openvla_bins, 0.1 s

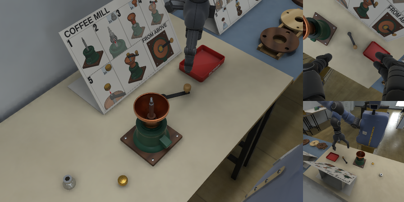R 120 -157 990, -1 64 77, 18 -75 63, 125, tips 0 -75 177, 15 73 178, -15 73 178. Camera 873, 0 -64 -77

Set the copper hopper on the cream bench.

124 129 119 128 136 138 210 128 128 128 128 128 128 128 128 128
